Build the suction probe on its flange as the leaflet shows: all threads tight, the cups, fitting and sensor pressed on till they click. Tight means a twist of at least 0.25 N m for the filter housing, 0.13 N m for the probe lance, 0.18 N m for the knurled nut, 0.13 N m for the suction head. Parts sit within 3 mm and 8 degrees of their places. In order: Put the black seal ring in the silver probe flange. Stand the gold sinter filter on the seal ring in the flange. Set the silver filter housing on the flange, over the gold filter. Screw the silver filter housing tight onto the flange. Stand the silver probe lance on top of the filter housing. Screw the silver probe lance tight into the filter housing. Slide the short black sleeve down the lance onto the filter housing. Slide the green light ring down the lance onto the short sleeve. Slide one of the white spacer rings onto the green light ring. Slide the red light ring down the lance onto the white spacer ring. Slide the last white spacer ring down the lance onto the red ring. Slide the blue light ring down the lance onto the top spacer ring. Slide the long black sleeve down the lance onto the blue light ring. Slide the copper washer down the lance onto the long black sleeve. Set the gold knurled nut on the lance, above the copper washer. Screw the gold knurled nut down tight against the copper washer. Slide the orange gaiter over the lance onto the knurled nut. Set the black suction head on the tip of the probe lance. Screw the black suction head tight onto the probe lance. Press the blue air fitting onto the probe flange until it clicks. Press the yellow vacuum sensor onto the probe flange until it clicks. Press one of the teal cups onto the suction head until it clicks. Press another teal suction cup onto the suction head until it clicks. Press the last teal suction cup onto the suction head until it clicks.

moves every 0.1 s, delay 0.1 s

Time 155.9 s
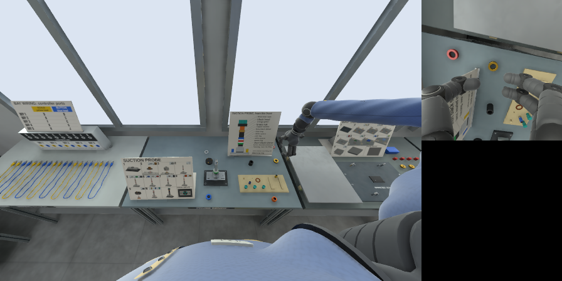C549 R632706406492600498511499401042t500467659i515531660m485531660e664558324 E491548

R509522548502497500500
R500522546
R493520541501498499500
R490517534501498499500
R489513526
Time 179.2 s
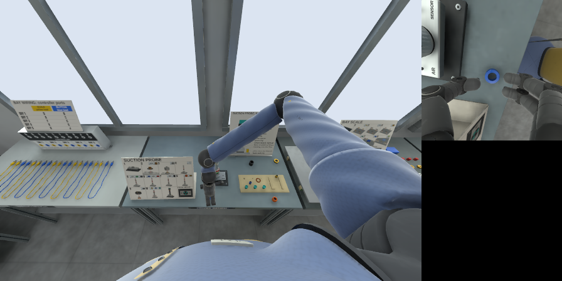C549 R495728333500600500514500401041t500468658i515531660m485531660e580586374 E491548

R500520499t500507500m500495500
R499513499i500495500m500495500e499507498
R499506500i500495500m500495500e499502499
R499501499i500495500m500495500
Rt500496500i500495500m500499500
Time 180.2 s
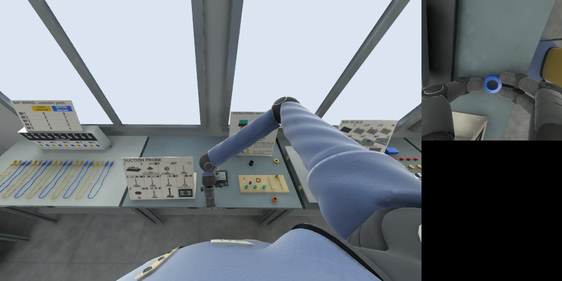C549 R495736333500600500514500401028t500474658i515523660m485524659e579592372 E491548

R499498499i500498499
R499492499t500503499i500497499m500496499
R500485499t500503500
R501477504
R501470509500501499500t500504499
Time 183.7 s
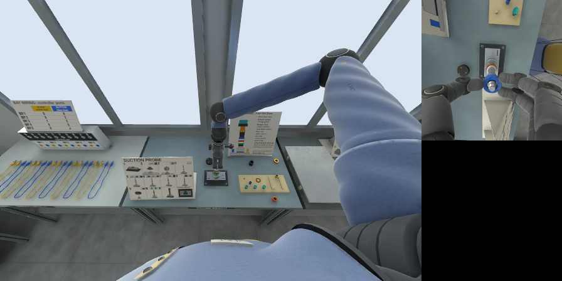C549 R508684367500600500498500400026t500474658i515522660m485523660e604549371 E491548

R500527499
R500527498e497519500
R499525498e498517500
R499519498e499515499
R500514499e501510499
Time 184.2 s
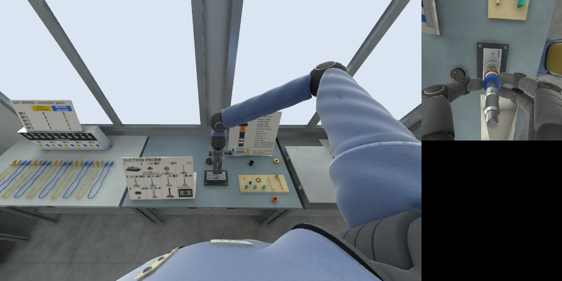C549 R508698367500600500498500400026t500474658i515521660m485523660e601558371 E491548

R500507498
hold
hold
hold
R499498499500502500500t500503499i500498499m500497498
R499498499500503500500t500501500i500499500m500499500
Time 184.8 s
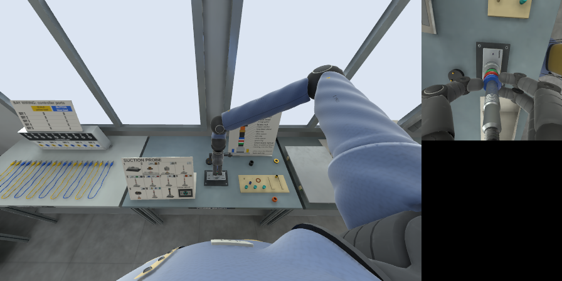C549 R508701366500600500497500400026t500474658i515521660m485523660e601561371 E491548

R499498499500504500500t500498500i500502500m500502500
R499497499500504500500t500497500i500503500m500503500
R499491499t500496500i500504500m500504500
R499482499t500495500i500507500m500506500
R499472498t500498500m500504500
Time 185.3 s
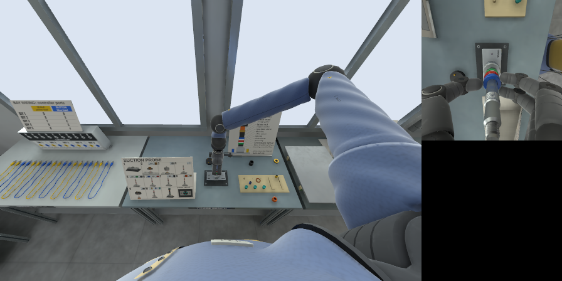C549 R508699367500600500492500400033t500470658i515525660m485526660e601561371 E491548

R499464498
R499456499e506471498
R502452499e509467496
R513458501
R526471503
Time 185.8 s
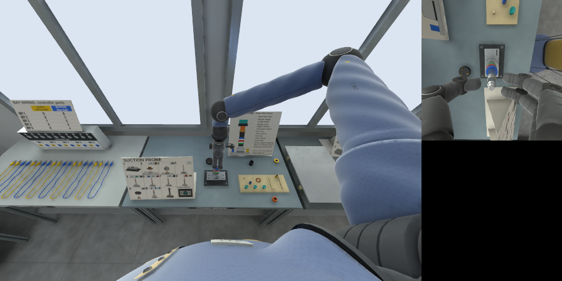C549 R509678367499600501492500400039t500469658i515530660m485530660e605547370 E491548

R539491507500499499500
R546508512e543504479
R547519515e540508479
R546524517500499500500e536512479
R542527518500498500500e533514480
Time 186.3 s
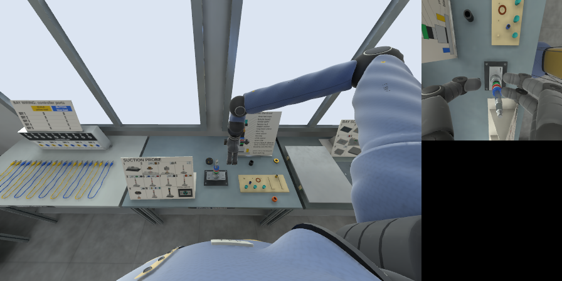C549 R531679373500600500493500400039t500469658i515530660m485530660e624545361 E491548

R541530518e528517482
R540530519e525516484
R540531519501499499500e522515485
R540532518
R539530519501499500500
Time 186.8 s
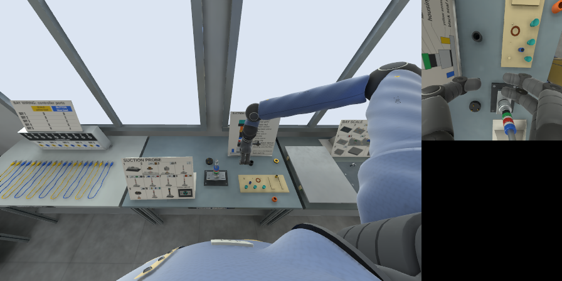C549 R553696383500600499496499400039t500469658i515530660m485530660e637552352 E491548

R538530519501499500500
R535529518
R531525515e514520487
R526521512e512520488
R520516508e506515493
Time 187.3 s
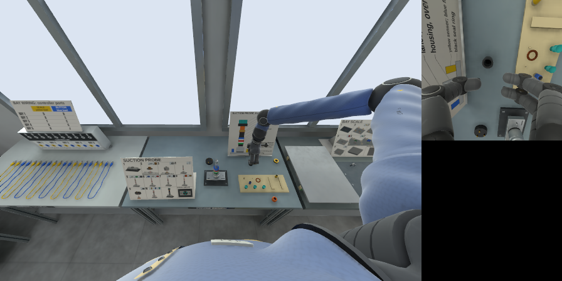C549 R571711392500600499497499400039t500469658i515530660m485530660e644561346 E491548

R514511505
R506505502
R501501500
hold
hold
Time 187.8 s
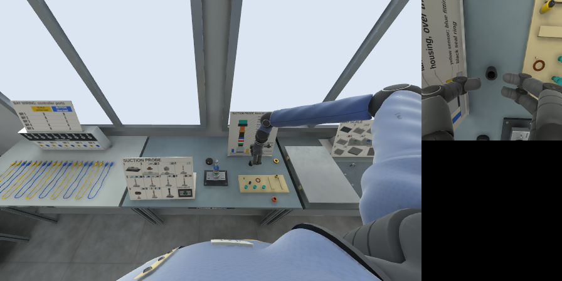C549 R577716394500600500497500400039t500469658i515530660m485530660e646565343 E491548

hold
R499507500
R499515501500499500500
R498522500
R498525500
R499525499
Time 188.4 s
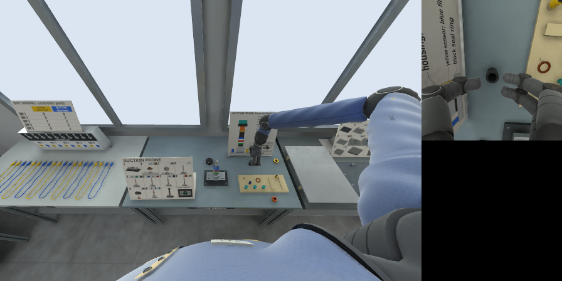C549 R576722395500600500498500400039t500469658i515530660m485530660e644568345 E491548

R499520499t500507501i500496500m500495500
R499514498i500495500
R500509499i500495500m500495500
R500504499t500503500i500495500m500495500
Ri500495500m500495500
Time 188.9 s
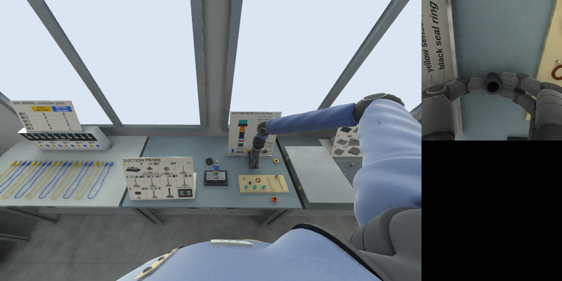C549 R576733395500600500498500400028t500475659i515526660m485525660e641574346 E491548

Rt500502500i500495500m500499500
Rt500497500i500495500
Rt500499499i500499499m500498499
Rt500502498i500499499m500496499
Rt500504498m500496499
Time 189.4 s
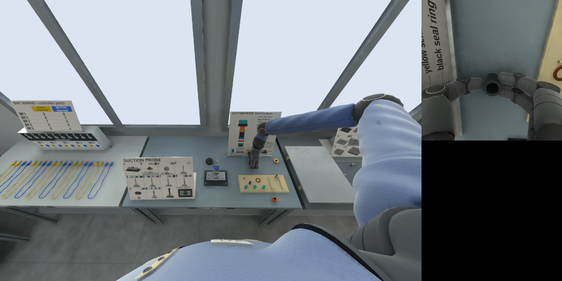C549 R576733395500600500498500400026t500474659i515521661m485523660e641575346 E491548

Rt500503499m500498499
R499497499t500503499i500499499m500497499
R499491499i500498499e501496500
R498483498t500504499m500496499e504490499
R490477495i500498499e503488500
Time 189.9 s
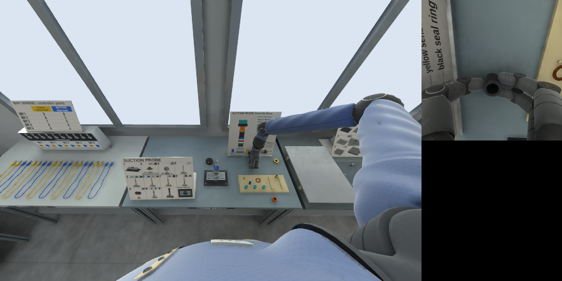C549 R576732395500600500498500400024t500475658i515521660m485522660e641574346 E491548

R481473491i500497499m500496498e500490502
R471468488t500504498m500495498e496489505
R465465485t500505498e494488507
R460463483i500496499m500494498e490487510
R460464481e488488511
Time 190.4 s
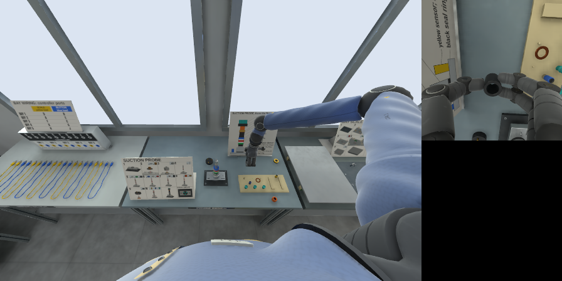C549 R565717391500600501497501400023t500476658i515520660m485522660e641567347 E491548

R460462482e487485512
R460461482
R461461482
R461461483
R461460483e481483514
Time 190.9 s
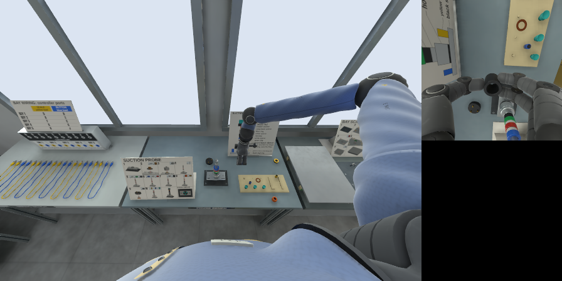C549 R545698382500600501497501400022t500476658i515520660m485521660e634559354 E491548

R461460483
R461460483
R461461483
R462460484e474479514
R464463484e471477514
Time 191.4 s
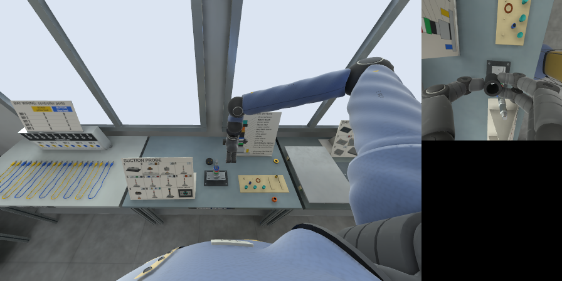C549 R525678374500600501497501400022t500476658i515520660m485521660e623551362 E491548

R467467486e473475512
R471472489e473468510
R478481490e478475507
R484484493
R491492495
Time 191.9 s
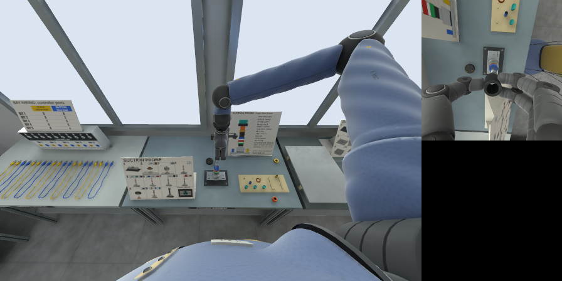C549 R510662368500600501497501400022t500476658i515520660m485521660e608535368 E491548

hold
hold
hold
hold
hold
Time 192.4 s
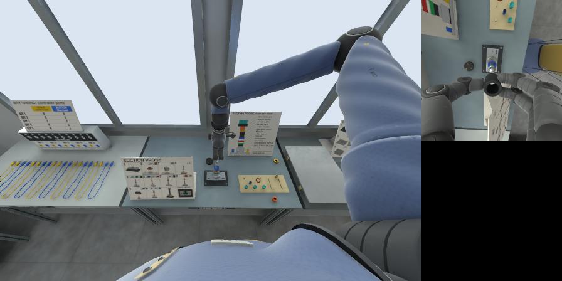C549 R507661367500600500497500400022t500476658i515520660m485521660e606534369 E491548

hold
R499507499499500500500
R499516499498500500500
R500523499498500500500m500494497
R499525499498500501500
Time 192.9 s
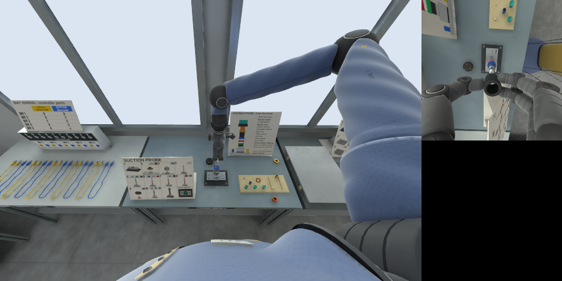C549 R507664367500600499497499400022t500476658i515520660m485521660e606537369 E491548

R499525499e500517501
R499525498
R499524498
R500525498
R500525498
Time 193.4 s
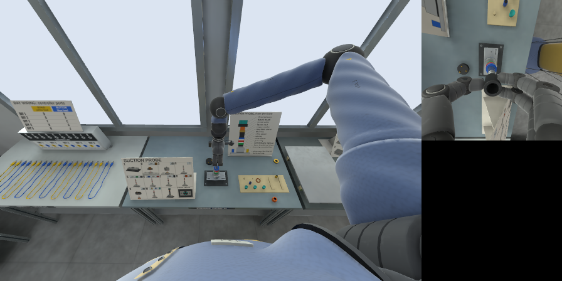C549 R508680367500600496497496400022t500476658i515520660m485521660e604548370 E491548

R499525498
R499524499
R500522499
R500517498e498511500
R499512498
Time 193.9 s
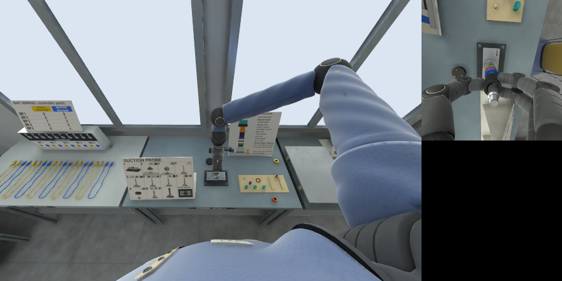C549 R508692367500600496497496400022t500476658i515520660m485521660e603556371 E491548

R499506499
R499501499
hold
hold
R499498499500502500500t500502499i500498499m500497498
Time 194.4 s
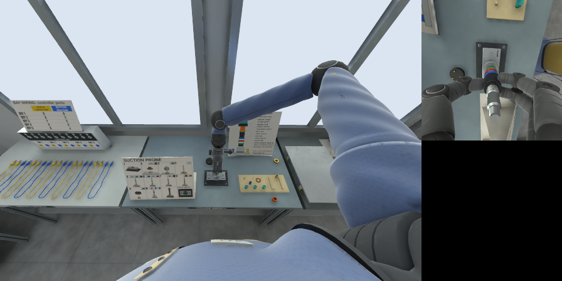C549 R508695367499600497497497400022t500476658i515520660m485521660e602557371 E491548

R499498499500503500500t500501500i500499500m500499500
R499499499500504500500t500498500i500502500m500502500
R499498499500503500500t500497500i500503500m500503500
R499491499500502500500t500496500i500505500m500504500
R499482498t500495500i500507500m500505500
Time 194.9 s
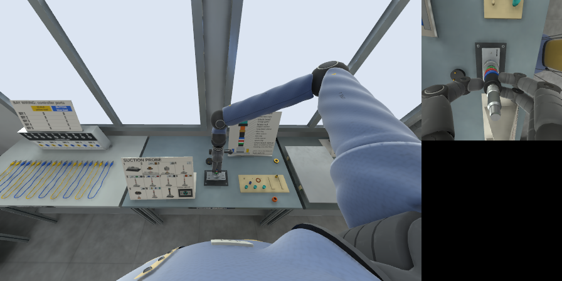C549 R508695367499600496492496400027t500474659i515522660m485524660e603558371 E491548

R499473498t500498500i500505500
R500466499t500499500i500504500
R501459498t500498500i500504500m500503500e507471497
R506457497500502499500e512471494
R523473494500513499500e528485487
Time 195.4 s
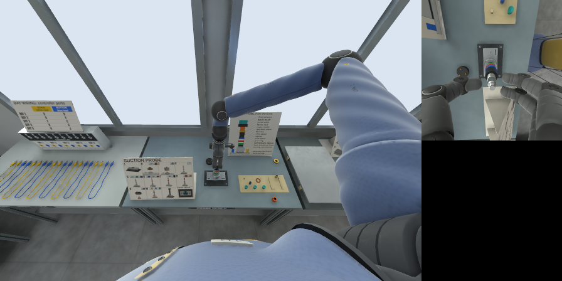C549 R509677367499600497491497400038t500469659i515529660m485529661e607546369 E491548

R542497489500525499500e548506478
R552509490500532500500e554510473
R552518489500534500500
R549521492500534499500
R546525493500533499500
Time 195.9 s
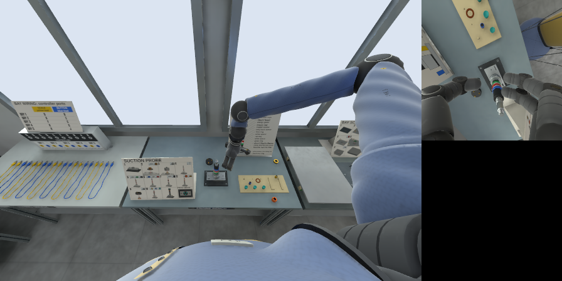C549 R530681362498600498446497416039t500469659i515530660m485530661e626549359 E491548

R543528496500533499500
R542532497500533499500e537519471
R540535498501533499500e531519473
R540537499501533499500e529520473
R539537500500533499500e526520474
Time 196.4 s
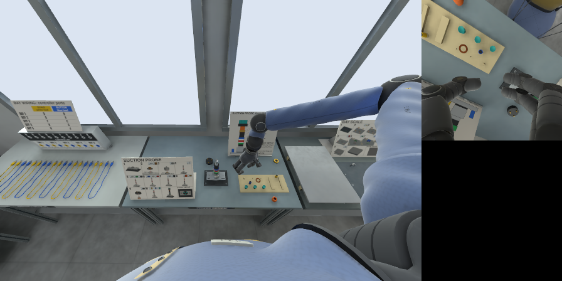C549 R554697361499600499407499463039t500469659i515530660m485530661e646558345 E491548

R537537500500533500500e525518474
R536535499501532500500
R537533497501530499500
R533527497500526499500
R527521496500522500500
